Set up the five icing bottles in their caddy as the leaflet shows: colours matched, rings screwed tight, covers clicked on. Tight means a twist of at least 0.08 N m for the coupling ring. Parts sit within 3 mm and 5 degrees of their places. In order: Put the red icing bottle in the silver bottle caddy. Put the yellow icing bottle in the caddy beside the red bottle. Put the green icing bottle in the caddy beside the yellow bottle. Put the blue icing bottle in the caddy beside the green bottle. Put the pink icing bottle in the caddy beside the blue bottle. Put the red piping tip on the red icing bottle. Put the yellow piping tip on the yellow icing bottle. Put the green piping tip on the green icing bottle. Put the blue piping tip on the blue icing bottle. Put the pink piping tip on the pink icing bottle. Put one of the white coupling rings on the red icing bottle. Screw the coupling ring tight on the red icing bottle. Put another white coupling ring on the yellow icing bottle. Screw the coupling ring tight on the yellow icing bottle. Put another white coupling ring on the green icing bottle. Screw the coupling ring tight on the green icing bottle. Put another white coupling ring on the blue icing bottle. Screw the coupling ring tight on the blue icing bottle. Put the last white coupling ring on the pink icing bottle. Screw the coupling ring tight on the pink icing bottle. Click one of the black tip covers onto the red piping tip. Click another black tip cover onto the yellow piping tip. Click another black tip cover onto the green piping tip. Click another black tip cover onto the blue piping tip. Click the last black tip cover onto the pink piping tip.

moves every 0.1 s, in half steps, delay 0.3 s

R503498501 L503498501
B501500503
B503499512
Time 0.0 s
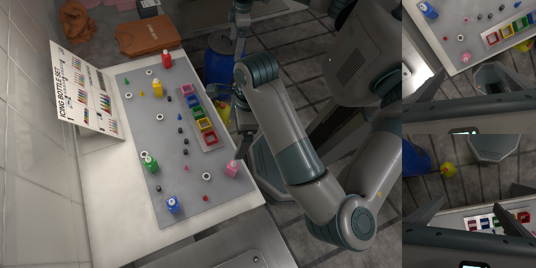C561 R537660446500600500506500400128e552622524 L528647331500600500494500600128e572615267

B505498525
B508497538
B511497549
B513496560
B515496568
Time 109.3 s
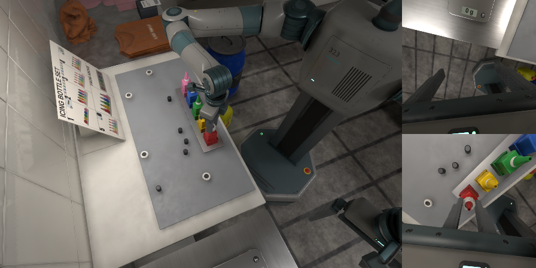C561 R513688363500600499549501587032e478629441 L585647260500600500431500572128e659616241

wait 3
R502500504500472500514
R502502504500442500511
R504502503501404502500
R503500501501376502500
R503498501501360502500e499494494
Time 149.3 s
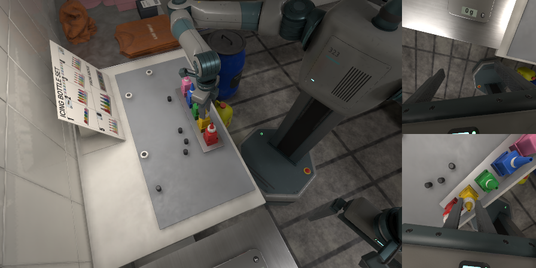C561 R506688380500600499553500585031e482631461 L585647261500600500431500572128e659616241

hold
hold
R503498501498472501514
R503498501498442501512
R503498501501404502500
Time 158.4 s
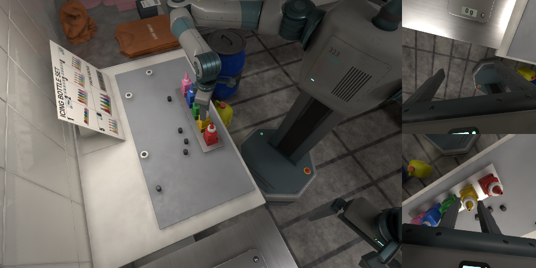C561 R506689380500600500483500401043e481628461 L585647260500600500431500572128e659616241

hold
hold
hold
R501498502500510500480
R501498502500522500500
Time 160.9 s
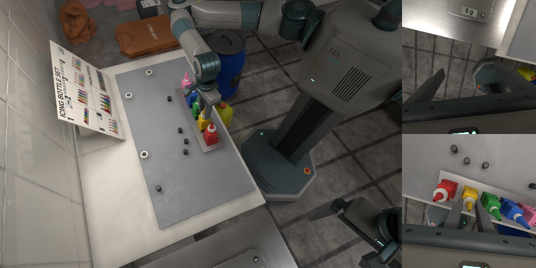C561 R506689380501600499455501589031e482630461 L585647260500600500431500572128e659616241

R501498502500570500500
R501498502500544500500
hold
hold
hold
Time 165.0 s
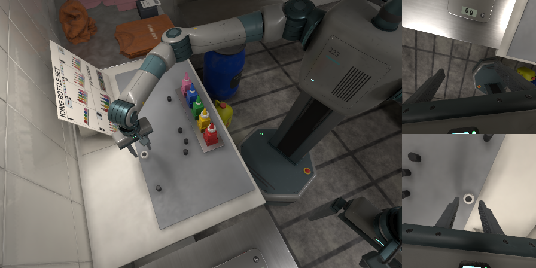C561 R442705344500600500418500442050e480635421 L585647261500600500431500572128e659616241

R502548499
R502540499
R503532501
R503520501
hold
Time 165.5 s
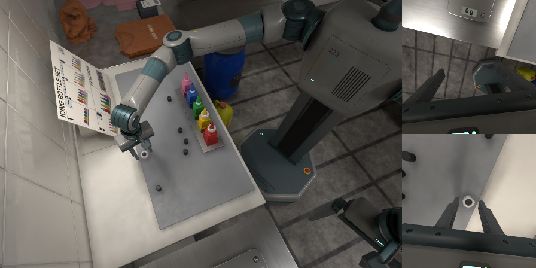C561 R443711344500600500418500442050e480638420 L585647261500600500431500572128e659616241

hold
hold
hold
R503498501498500501477
hold
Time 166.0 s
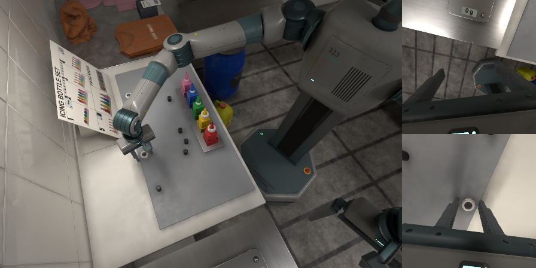C561 R443716344500600500418500442050e481640420 L585647261500600500431500572128e659616241

hold
hold
R504486505500496500500
R512464512502492499500
R531438528500478500500
R554416550500456500500
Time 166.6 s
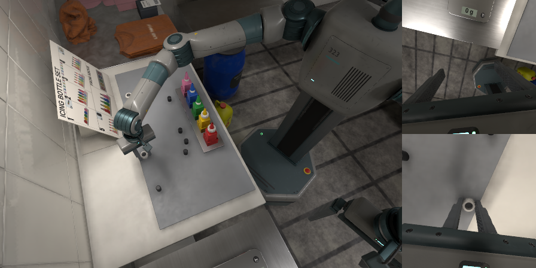C561 R443716344500600499418499442032e481641421 L585647261500600500431500572128e659616241

R578404572500428500500
R595398588501402497500e491446608
R605402596503384496500e497446612
R610408601503370496500e504452611
R612414602504362498500
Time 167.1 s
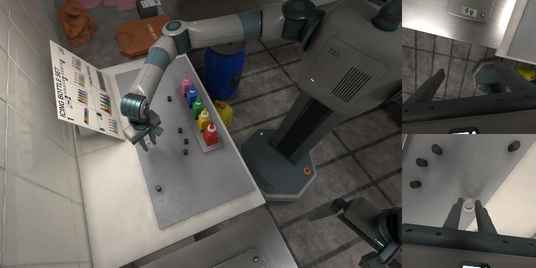C561 R451702352498600499437498422032e479635431 L585647261500600500431500572128e659616241

R610418601504358498500
R612424602504356498500
R613428604504354498500
R617436606503360496500
R617446608504368498500
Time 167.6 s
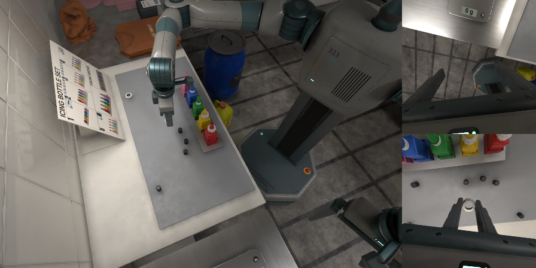C561 R473684371498600499524499403032e480626455 L585647261500600500431500572128e659616241

R604466595501392497500
R581492574502422499500e525488563
R553510548501454497500
hold
hold
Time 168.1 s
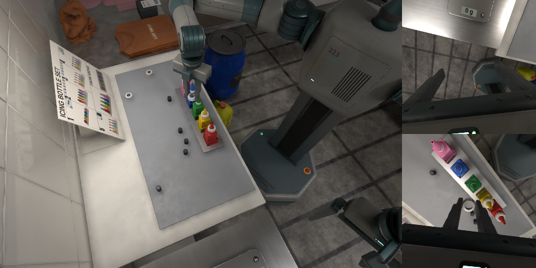C561 R494674392499600499591501459032e485621474 L585647261500600500431500572128e659616241

hold
hold
hold
R504514505501500502500
R503530507503500501500
R503544507
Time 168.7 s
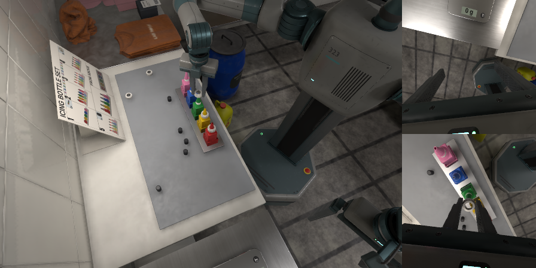C561 R499676396500600499596500472032e488620480 L585647261500600500431500572128e659616241

R503548505
R502544504
R503536501
R503528501
R502522499
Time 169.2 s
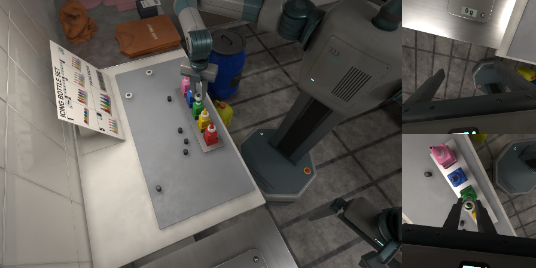C561 R499683397500600501596500472032e488622480 L585647261500600500431500572128e659616241

hold
hold
hold
R503502501498526501500
R504502500498556501500
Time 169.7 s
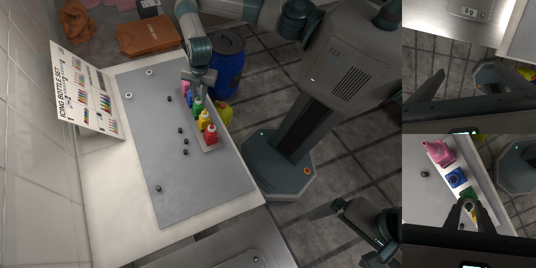C561 R499688397500600501596500472032e488624481 L585647261500600500431500572128e659616241

R504502498498596501500
R504502498500624500500e497502493
R503502496499642498500
R503502496499650498500
R503502496500652500500
R501502497500652500500e497502493
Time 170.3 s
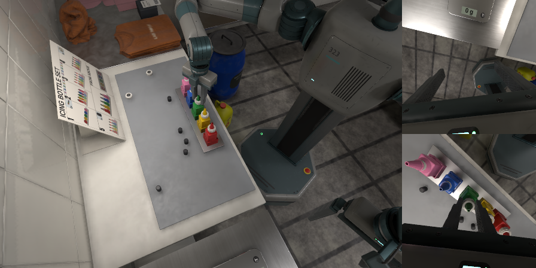C561 R500688397500600500576500435032e488624481 L585647261500600500431500572128e659616241

R501502497500652500500
R499502498498652501500
R499502498500652500500
R497502499500652500500e497500495
R497502499500652500500
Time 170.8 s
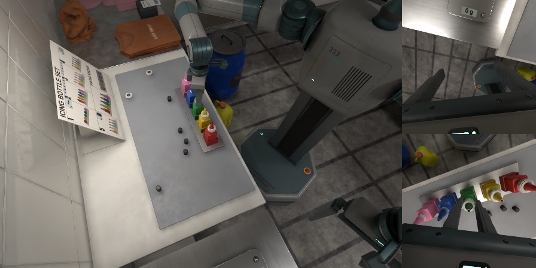C561 R500688396500600500481500402032e488624480 L585647261500600500431500572128e659616241

R498502501498652501500
R497502504498652501500
R497502504498654501500
R497502504500654500500e500500504
R498502505500654500500
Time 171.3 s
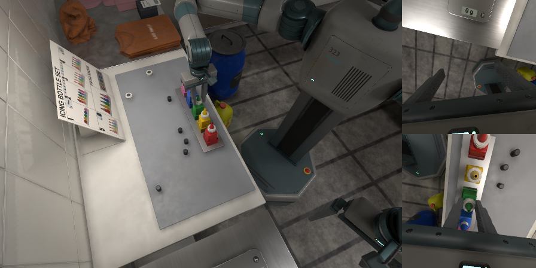C561 R499688396500600500405500469032e488625480 L585647261500600500431500572128e659616241

R498502505500652500500
R501502506500652500500
R501502506500652500500
R501502506500652500500e500498500
R503502505500652500500
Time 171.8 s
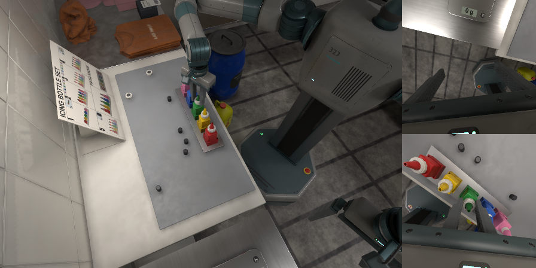C561 R498688396500600500427500568032e488625481 L585647261500600500431500572128e659616241

R503502505500652500500
R504502505500648500500
R504502505500618500500
R504502505500578500500
R504500503500540500500
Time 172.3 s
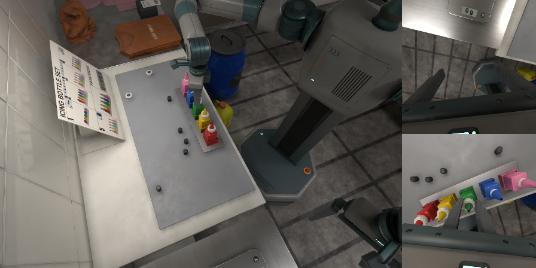C561 R498688397500600499524501597032e489625481 L585647261500600500431500572128e659616241

R504500503500518500500
hold
hold
hold
R503500501500474500514
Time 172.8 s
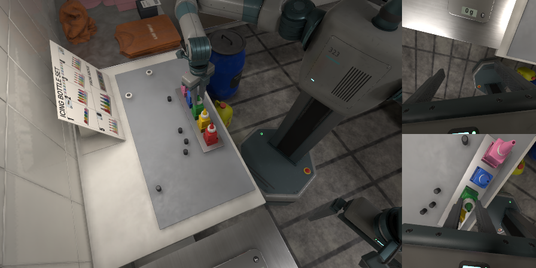C561 R499688397500600500571501570032e489625482 L585647261500600500431500572128e659616241

R503500501502442499511
R503500501502404499500
R503498501500376500500e498494496
R503498501500360500500
R503496501500352500500
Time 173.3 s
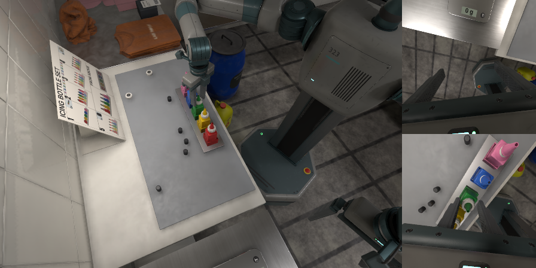C561 R499689397500600500564501577043e489625482 L585647261500600500431500572128e659616241

R502496499500350500500
R504498498500348500500
R502498499498348501500
R502498499498348501500e499494498
R502496499498350501500
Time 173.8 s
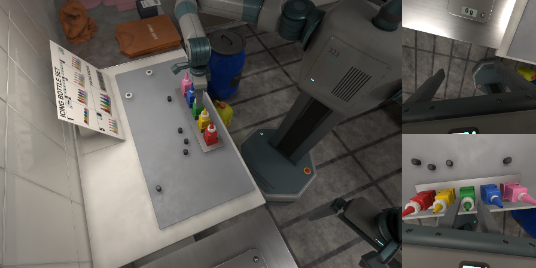C561 R499688397500600500475500597043e489625481 L585647261500600500431500572128e659616241

R503496501500350500500
R504498500500350500500
R503498501500348500500
R502498499500348500500
R503498501500348500500
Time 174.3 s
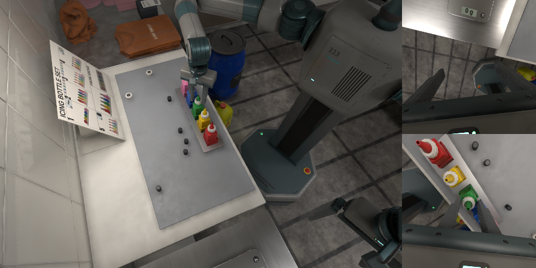C561 R499688397500600500403500525043e489624481 L585647261500600500431500572128e659616241

R503498501501350502500e497494493
R503496501501350502500
R502496499498350501500
R502496499500350500500
R501498502500350500500
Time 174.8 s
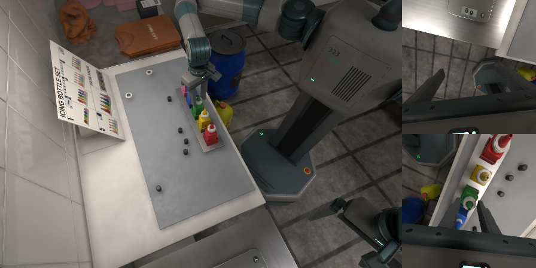C561 R499688397500600500431500427043e488625481 L585647261500600500431500572128e659616241

R501498502500348500500
R503498501500348500500
R503498501500348500500e497494495
R503498501501354502500
R503498501501384502500
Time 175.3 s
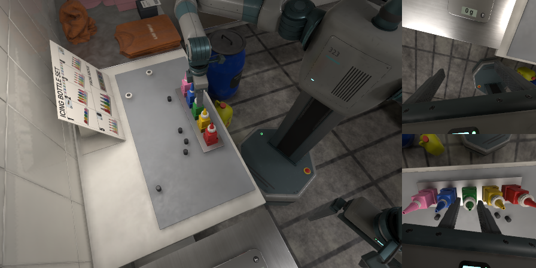C561 R499688397500600500530500405043e489624481 L585647261500600500431500572128e659616241

R503496501500422500500
R503498501500460500500
hold
hold
hold
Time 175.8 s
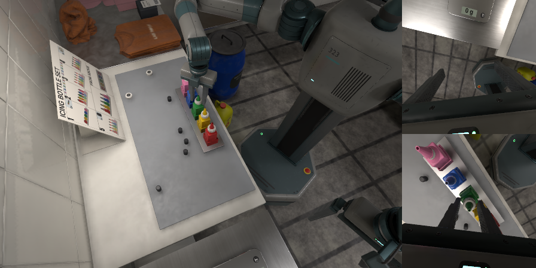C561 R499688397500600500594500465043e488623481 L585647261500600500431500572128e659616241

hold
R502498499500510500484
R502498499500524500500
R502498499500550500500
R503498501500578500500
R503498501500608500500
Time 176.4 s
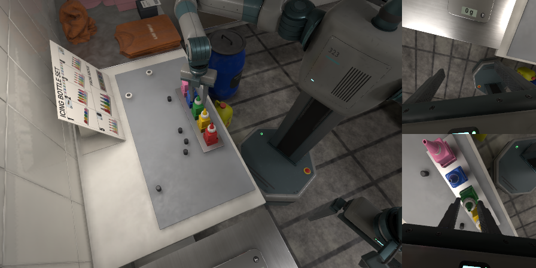C561 R499688397500600500596500472041e488624481 L585647261500600500431500572128e659616241

R501498502500630500500
R501498502500644500500
R501498502500650500500e499500498
R501498502500652500500
R501498502500650500500
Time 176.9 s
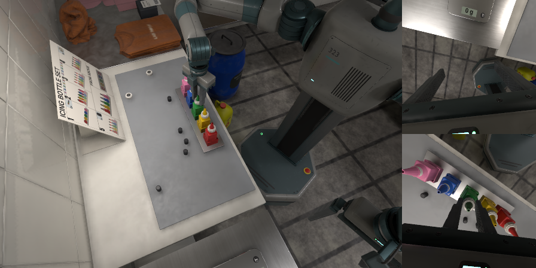C561 R499688397500600500566500425032e488624481 L585647261500600500431500572128e659616241

R503498501500650500500
R503498501502650499500e497502493
R503498501502652499500
R501498502502652499500
R501498502500652500500
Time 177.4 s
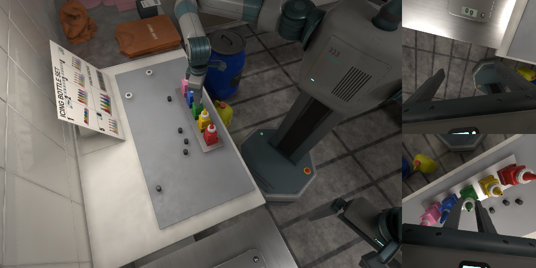C561 R499688397500600499467499406032e489624482 L585647261500600500431500572128e659616241

R501498502500650500500e498496496
R503498501500650500500
R503500501501650502500
R503500501500652500500
R501500502500652500500
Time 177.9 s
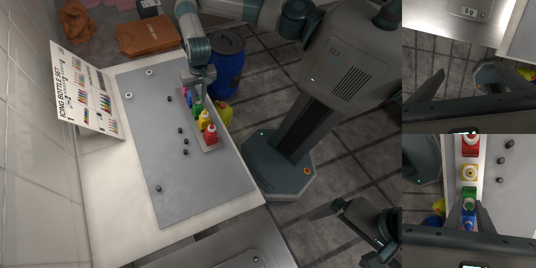C561 R499688397501600499401500483032e489625481 L585647261500600500431500572128e659616241

R501500502500652500500
R501500502500652500500
R501500502503650501500e496498495
R501500502503650501500
R501498502502650499500
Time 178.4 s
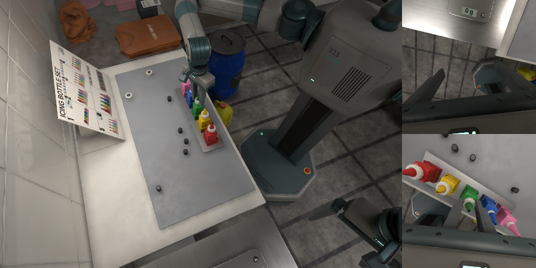C561 R499688397501600499437501578032e489625482 L585647261500600500431500572128e659616241

R501498502502646499500
R503498501500636500500
R503498501500596500500
hold
R503498501502520499500
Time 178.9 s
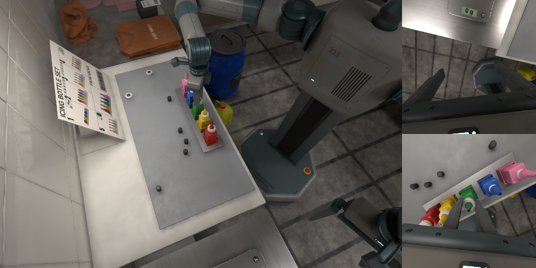C561 R499688397500600499537500593032e489625481 L585647261500600500431500572128e659616241

hold
hold
hold
R504498503501472502514
R504498503501442502511
